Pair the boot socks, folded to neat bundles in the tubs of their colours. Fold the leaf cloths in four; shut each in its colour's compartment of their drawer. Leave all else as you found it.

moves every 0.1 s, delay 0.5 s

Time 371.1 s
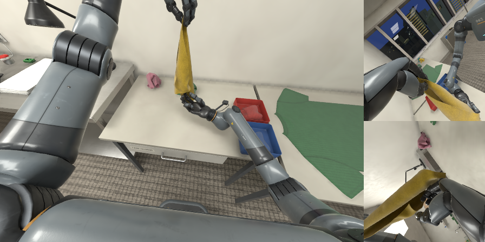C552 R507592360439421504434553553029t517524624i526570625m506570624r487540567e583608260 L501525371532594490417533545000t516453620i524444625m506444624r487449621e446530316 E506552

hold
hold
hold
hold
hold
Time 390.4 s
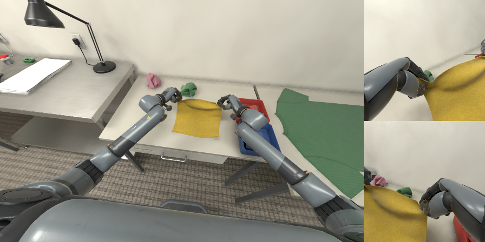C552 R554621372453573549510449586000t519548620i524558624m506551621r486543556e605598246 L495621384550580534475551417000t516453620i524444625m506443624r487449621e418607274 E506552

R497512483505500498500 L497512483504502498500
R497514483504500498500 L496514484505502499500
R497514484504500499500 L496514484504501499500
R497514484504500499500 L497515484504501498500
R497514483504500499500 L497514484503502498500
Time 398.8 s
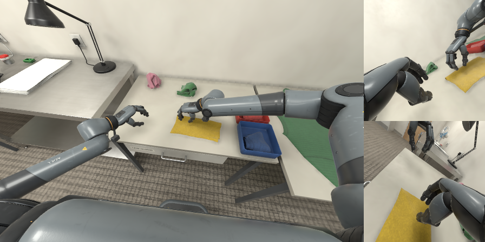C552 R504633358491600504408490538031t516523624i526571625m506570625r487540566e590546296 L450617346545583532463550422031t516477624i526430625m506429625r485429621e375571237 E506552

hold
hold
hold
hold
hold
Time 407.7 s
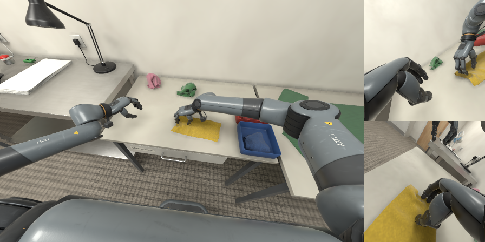C552 R502644361493600502403493523044t517517623i526577625m506577624r487540567e583561298 L441613354536589528460542418031t516477624i526430625m506429625r485429621e372556246 E506552

hold
hold
Rt499501501i500499500m500499500
R500504500t500504500i500498500
Rt500500501i500499500
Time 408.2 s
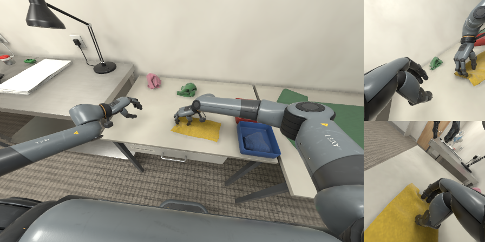C552 R501646362493600502403493523044t517516623i526577625m506577624r487540567e582562298 L441613354536589528460542418031t516477624i526430625m506429625r485429621e372556247 E506552

Rt500505500i500498500m500498500
Rt501513498i500494499m500494499r500500497
Rt501519496i499491498m500491498
Rt501517496i499491498m500492498r500500497
Ri499494499m500494499r500500497
R500502499t500501500i500497500m500498500r500500497
R500502499t500496502i500500501m500500501r500500497
R500503500t499495502r500500497
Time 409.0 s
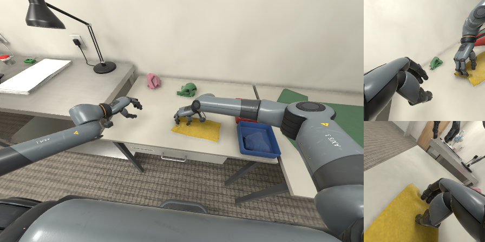C552 R501646362494600502403494523037t517520623i526574625m506574624r487541566e582562298 L441613354536589528460542418031t516477624i526430625m506429625r485429621e372556247 E506552

R500504500t499494502i500501501m500501501
Rr500501499
R501505499t499494503m500500501r500501501
Rr500500502
Rt499493502i500501500r500500503
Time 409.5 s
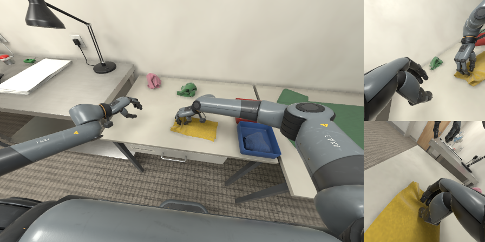C552 R501647361493600502403493523014t518535620i525565623m506566623r487541561e582563298 L441613354536589528460542418031t516477624i526430625m506429625r485429621e372556246 E506552

Rt499491501i500503500m500502500r500499504
Rt499490502i500504501m500503501r500499505
Rt499489502i500504500m500503500r500499505
Rt499488502i500503500m500502500r500500503
Rt499487503
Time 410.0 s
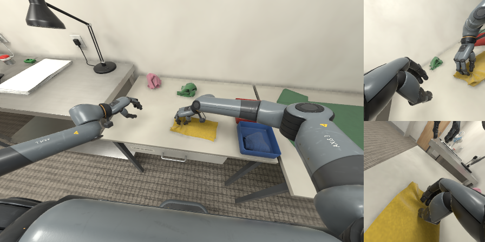C552 R501647362493600502403492523015t518534622i525565624m506567624r487541560e582563298 L441613354536589528460542418031t516477624i526430625m506429625r485429621e372556247 E506552

Rt499486502
Rt500490502m500499500
R503506499t500496501
Rt501505500i500497500m500497499r500500499
Rt500498501i500498500m500499500r500501500
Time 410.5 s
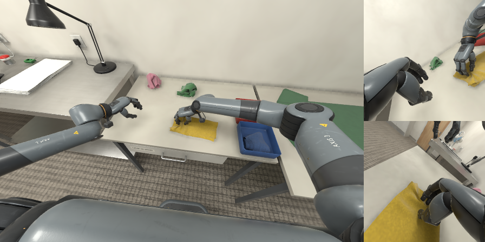C552 R501647362493600502403493523023t517530622i526570624m506570624r487540567e582563298 L441613354536589528460542418031t516477624i526430625m506429625r485429621e373556247 E506552

R501505499t500502500i500498500m500497499r500500499
Rt501513497i499493499m500492498r500500498
Rt503525491i499487496m500486495r500500497
Rt504529487i499484495m500485494r500500497
Rt502520491i499487496m500488496r500500497
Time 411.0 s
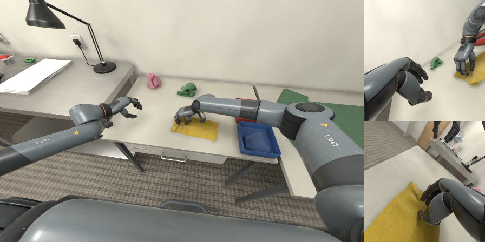C552 R501647362493600502403493523022t517530622i526569624m506568624r487540566e582562298 L441613354536589528460542418031t516477624i526430625m506429625r485429621e372556247 E506552

R501503499t502513495i499491498m500493498r500500497
Rt501509497i499492499m500495499r500500497
R500504500t500505499i500494499m500496499r500500497
R500505500t500501500i500496499m500497500
Rt500499502i500498500m500499501r500501497
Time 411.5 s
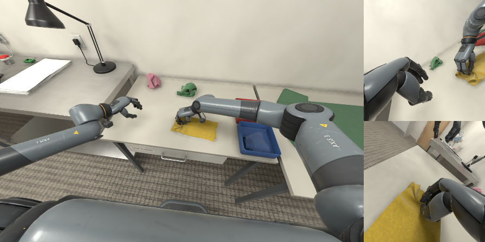C552 R501647361493600502403493523000t518545618i525561622m506558621r487541563e582563297 L441613354536589528460542418031t516477624i526430625m506429625r485429621e372556246 E506552

Rt500498501i500499500
Rt499497501m500501500r500501500
R501506499t499491503i500502501m500503501r500499509
Rt499493503m500502501
Rt500499501i500499500m500498500r500499506
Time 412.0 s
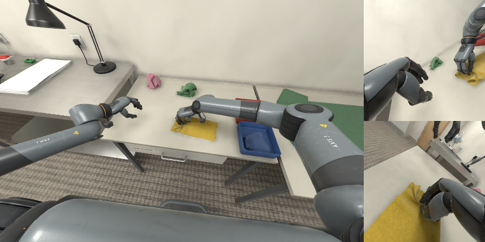C552 R501647362492600502403492523000t518543620i525560623m506557623r487541559e582563298 L441613354536589528460542418031t516477624i526430625m506429625r485429621e372556247 E506552

R502506499t500505498i500497499m500495498r500501498
Rt500507498i500495499m500494498r500500497
R502505499t501515494i499491497m500491496r500500497
Rt502520491i499488496m500489495r500500497
Rt504526486i499484494m500486493
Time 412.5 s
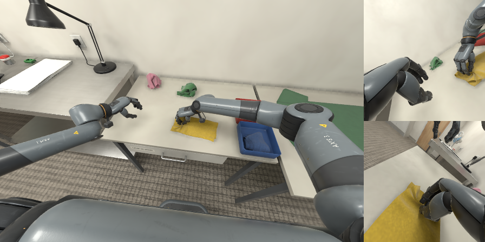C552 R501647362492600502403492523001t518542621i525560624m506558624r487540565e582563298 L441613354536589528460542418031t516477624i526430625m506429625r485429621e372556247 E506552

Rt504527485m500485492r500500497
R501506499i499483493r500501497
Rt504527485
Rm500485492r500501498
R501505499r500501498
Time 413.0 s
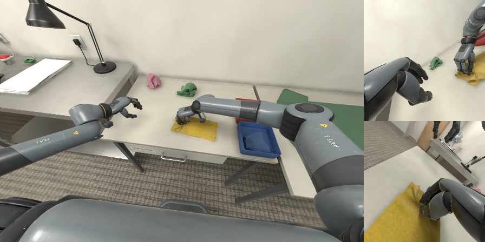C552 R501647362492600502403492523000t518543621i525560624m506555623r487541561e582563298 L441613354536589528460542418031t516477624i526430625m506429625r485429621e372556246 E506552

hold
Rt504528485i499482493
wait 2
R500500500500500500500
R498498499499500499500
R495498499499500498500
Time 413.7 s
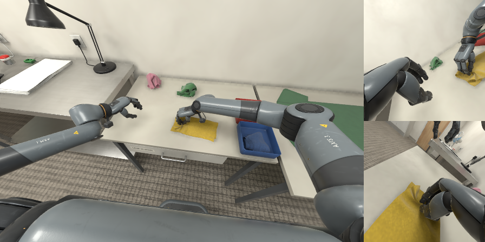C552 R501647362492600502403492523000t518544621i525560624m506555623r486543556e582563298 L441613354536589528460542418031t516477624i526430625m506429625r485429621e372556247 E506552

R492498498499500497500m500485492
R491498498
R490499499500500498500
R489501500
R493501500
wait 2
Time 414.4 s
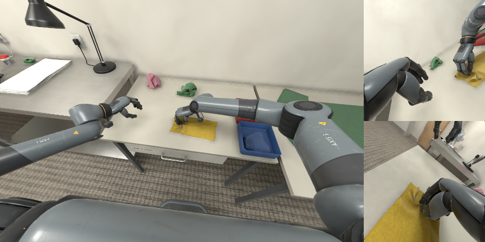C552 R499646361495600501403495523000t517544621i525559624m506554623r486543556e580562298 L441613354536589528460542418031t516477624i526430625m506429625r485429621e372556246 E506552

R499499500
R498499500t503519491i499487495m500490495r500499502
R498498500t501501499i500496499m500500499r500499505
R498497499t500491502i500500501m500505501r500496507
R499497499t499483502i501507500m500512501r500498507
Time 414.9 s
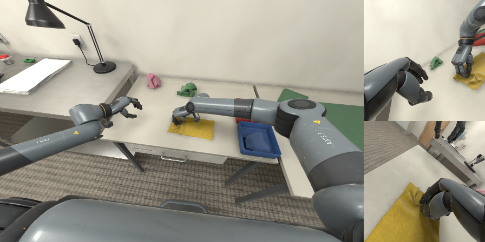C552 R495646360497600501403496523000t517544621i525559624m506554623r486543556e577561299 L441613354536589528460542418031t516477624i526430625m506429625r485429621e372556246 E506552

R500498499t499487503i500504501m500507502r500500506
R501498500t499490501i501507500m500508500
R502498500t500497500i500502500m500502500
R502497500t500494500i501507500m500507500
R503496500t500499500i500502500m500501500
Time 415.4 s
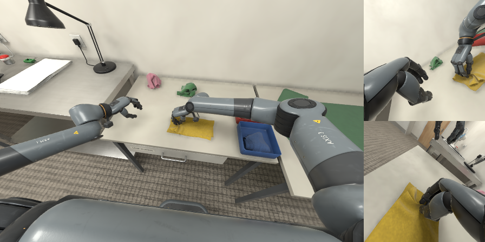C552 R494645360496600501403496523002t518540622i525559625m506557624r487540562e577561300 L441613354536589528460542418031t516477624i526430625m506429625r485429621e372556246 E506552

R505493501t500494500i501506500m500506500
R506492501t500492500i501507500m500507500
R503494500500499500500
R501498500
R501500500500500500500
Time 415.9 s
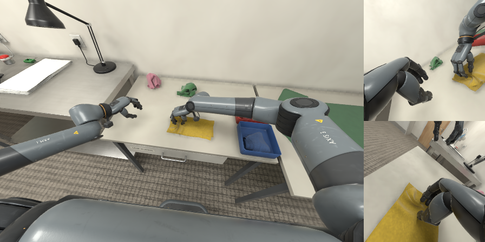C552 R495644360496600501403496523026t517526624i525568625m506568625r487541567e578560300 L441613354536589528460542418031t516477624i526430625m506429625r485429621e372556246 E506552

hold
hold
R500500500
Rt500503500i500497500m500497500
Rt501508499m500497499r500500499
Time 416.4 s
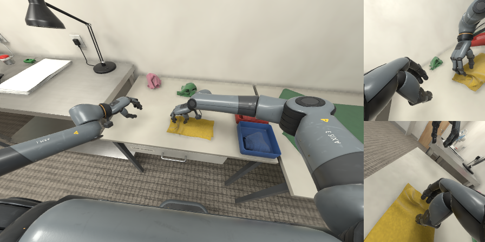C552 R497641361496600501403496523041t516518624i526576625m506576625r487541567e580559299 L441613354536589528460542418031t516477624i526430625m506429625r485429621e372556246 E506552

R499501499t500503500m500498500r500499500
R499501498t500501500
R499501498500500501500t501509499i500494499m500495499r500500499
R500502498t500501500i500497500m500498500r500501500
R499503498t500503500i500495500m500495500
R499505498t499501501i500496501m500496501r500500501e498499501
R498507498i500496500m500495500
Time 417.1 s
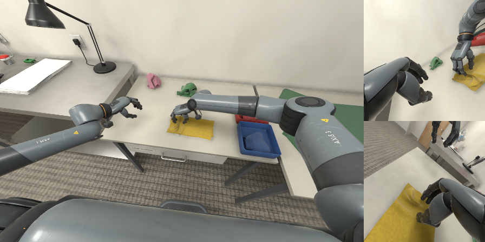C552 R497642360496600501403496523034t517522623i526573625m506573624r487540566e580559299 L441613354536589528460542418031t516477624i526430625m506429625r485429621e372556246 E506552

R499505500t500503499m500498499
R500502500t501513497i499492498m500493498r500500498
Rt500501500i500499500m500499500r500499500
Ri500501500r500500501
Rr500500501
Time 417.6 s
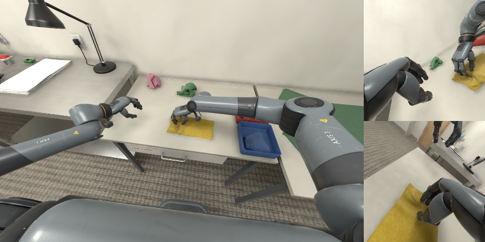C552 R496643359496600501403495523024t517527624i525567625m506567625r487540567e580559299 L441613354536589528460542418031t516477624i526430625m506429625r485429621e372556246 E506552

hold
hold
R500503500
R500506500
R500506500
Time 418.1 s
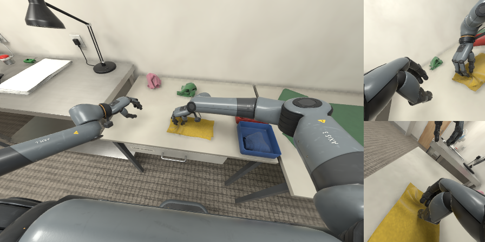C552 R496644359495600501403495523017t517530623i525564624m506564624r487540567e579560299 L441613354536589528460542418031t516477624i526430625m506429625r485429621e372556246 E506552

R499504500
hold
R500503500
R501503500
hold
hold
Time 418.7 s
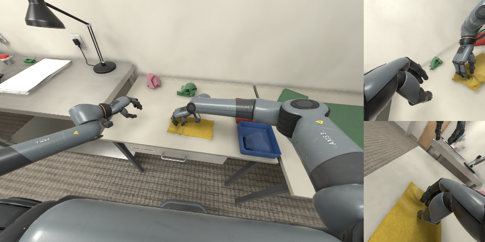C552 R496646359495600501403495523019t517529624i525565624m506564624r487540567e578561299 L441613354536589528460542418031t516477624i526430625m506429625r485429621e372556246 E506552

hold
R500502500t501497500i500503500m500503500
R499502500t501496500
R498502500t501494500i500504500m500505500
R497502499t500494500
R497502499t500492500i500504500m500504500
R498502499
R498502500t501492500i500505500m500504500
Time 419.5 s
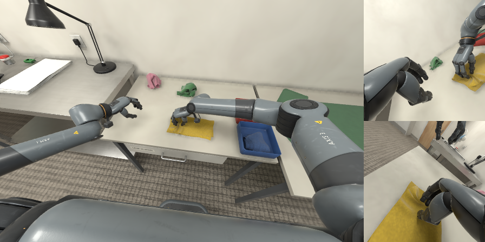C552 R495646360496600501403496523021t517528623i525566624m506566624r487540567e578561299 L441613354536589528460542418031t516477624i526430625m506429625r485429621e372556246 E506552

R498502500t501493501
R498502499t501491501i500504500m500504500
R498503499i500503500m500503500
R498503499t501492500i500504500m500505500
R498503499
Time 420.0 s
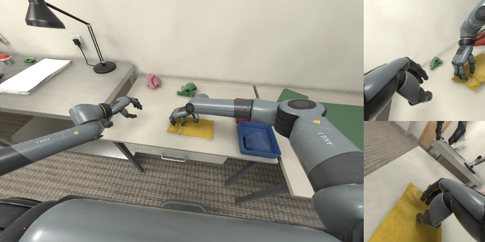C552 R494646360496600501403496523034t516521623i526571624m506571624r487540567e577561300 L441613354536589528460542418031t516477624i526430625m506429625r485429621e372556246 E506552

R498503499t501493500i500504500m500504500
R498502499
hold
R500503500t501498500
Rt501500500
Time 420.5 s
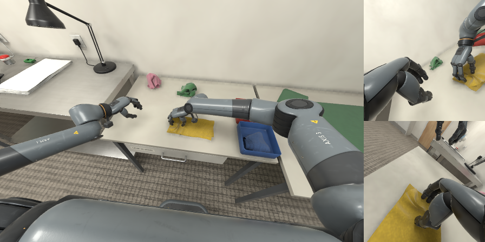C552 R492646360496600501403496523049t517512623i526577624m506578624r487540567e576561300 L441613354536589528460542418031t516477624i526430625m506429625r485429621e372556246 E506552

R501503499t500501500
Rt500502500
Rt500503500
Rt500504501
Rt500504501
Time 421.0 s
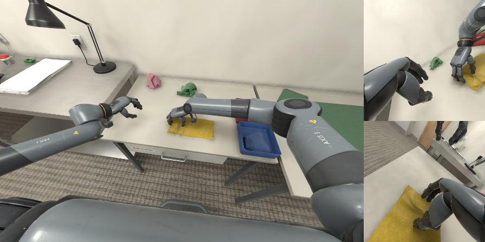C552 R491646360496600501403496523056t517507623i527580624m506581624r487540567e575561300 L441613354536589528460542418031t516477624i526430625m506429625r485429621e372556246 E506552

Rt500505501
R501500500500500500500t500505500i500498500m500498500
R502499500
R504498499500500500500t500504499i500495500m500495500
R506497499500501499500t500504499
R508496500t500504500i500495500m500495500
R509498500499500499500t500504500i500496500m500495500
R508499500t500504500i500496500m500495500
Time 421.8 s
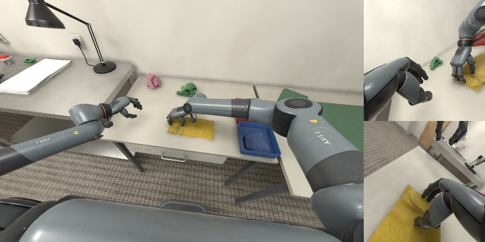C552 R492646360497600501403496523051t517512624i527580624m506580624r487540567e575561300 L441613354536589528460542418031t516477624i526430625m506429625r485429621e372556246 E506552

R506500500500500499500t500504500i500496500m500495500
R503501500500500499500t500504500i500496500
R502502500t500504500
Rt500504500
Rt500506499i500497499m500497499r500500499
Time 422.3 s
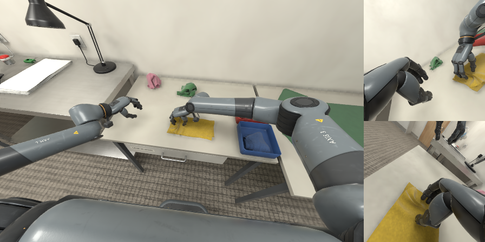C552 R496645359498600500403498523038t517518623i526573624m506572624r487540567e578560300 L441613354536589528460542418031t516477624i526430625m506429625r485429621e372556246 E506552

Rt500501500i500500501m500500501r500500499
Rt500504500i500498500m500498500
Rt500499501i500501501m500502501r500500501
Ri500501500m500501500r500500501
hold
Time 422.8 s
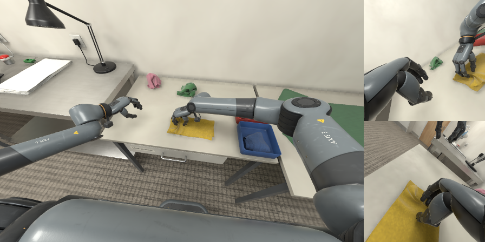C552 R497645359499600500403499523028t517524623i525569624m506568624r487540567e579560299 L441613354536589528460542418031t516477624i526430625m506429625r485429621e372556246 E506552

hold
R500502499
R500505499
R500506500
R500505500
hold
R501504500
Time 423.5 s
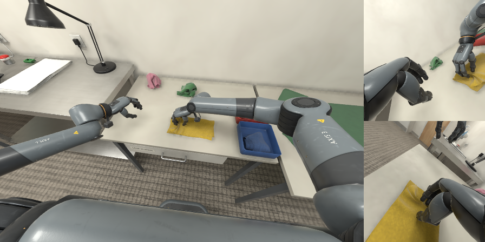C552 R497645359499600500403499523027t517525624i525569625m506568625r487540567e579560299 L441613354536589528460542418031t516477624i526430625m506429625r485429621e372556246 E506552

hold
Rt499500499
R501503500
hold
hold
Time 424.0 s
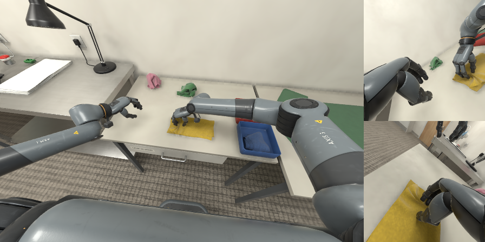C552 R497646360499600501403499523027t517525624i525568625m506568625r487540567e578561300 L441613354536589528460542418031t516477624i526430625m506429625r485429621e372556247 E506552

hold
Rm500501500
R501503500500500501500t500500501
hold
R501503500500500501500i500501500
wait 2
Rt500497500i500502500m500502500
R499503500
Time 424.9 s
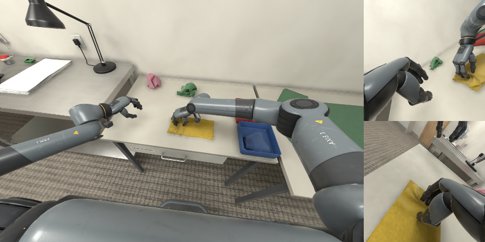C552 R497646359498600500403498523027t517525623i525568625m506568624r487540567e578561299 L441613354536589528460542418031t516477624i526430625m506429625r485429621e372556246 E506552

R498503500500500499500t500494500i500503500m500503500
R498503501t500494500
Ri500502500m500502500
R500502500t500496500i500502500
Ri500502500
Ri500502500
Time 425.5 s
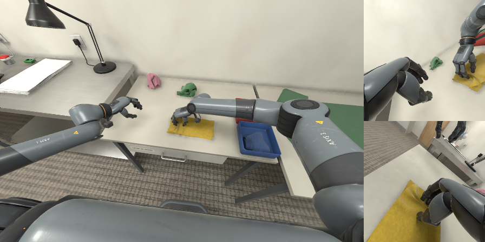C552 R497646359498600500403497524029t516524623i526570625m506570624r487540567e579561299 L441613354536589528460542418031t516477624i526430625m506429625r485429621e372556246 E506552

hold
Rt500495501i500504500m500502500
R500503500
R499503500t501493500i501506500m500504500
R498503500t501493500
Ri500502500
R500503500
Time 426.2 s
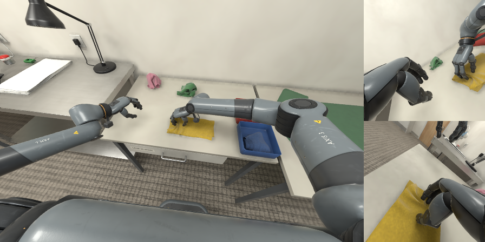C552 R496646360498600501403498524036t517520623i526573624m506573624r487540567e578561300 L441613354536589528460542418031t516477624i526430625m506429625r485429621e372556246 E506552

hold
Rt500497501i500499501
Rt500503500i500499500m500499500r500500499
Rt500502500
R500503500t500501500i500501500m500501500
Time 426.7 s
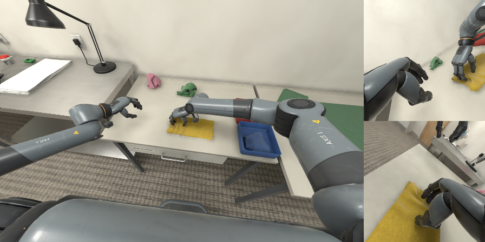C552 R495646360499600501403498524046t517515623i526578624m506576624r487540567e577561300 L441613354536589528460542418031t516477624i526430625m506429625r485429621e372556246 E506552

R498503500t500497500i500503500m500504500r500500501
R497503500i500503500m500505500r500500501
Rt500497500i500504500
hold
R500503500i500503500m500502500
Ri500503500
hold
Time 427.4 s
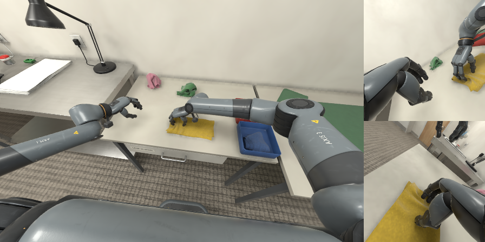C552 R494646360499600501403499524048t517514623i526578625m506578624r487540567e576561300 L441613354536589528460542418031t516477624i526430625m506429625r485429621e372556246 E506552

Rt500498501i500503501m500502501
R500503500i500504501m500503501
R499503500500500499500t500497500i500503500
R499503500t500496499i500504499m500504500
R499503500t500495499m500504500
R499503500i500504500m500504500
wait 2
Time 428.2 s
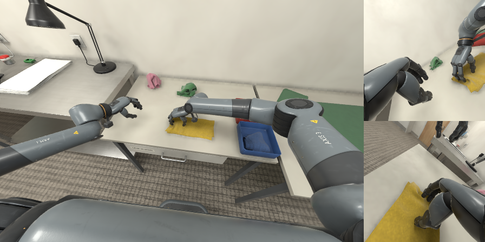C552 R494646360499600501403498524054t517512624i527583625m506582625r487540567e576561300 L441613354536589528460542418031t516477624i526430625m506429625r485429621e372556246 E506552

Rt501500500i500501500
R500500500500500500500t501502500
R499499500t500504500i500499500m500499500
R497497499499499500500t500517499i499492500m500493499r500500498
R497497499t501529496i499485499m500486497r500500497
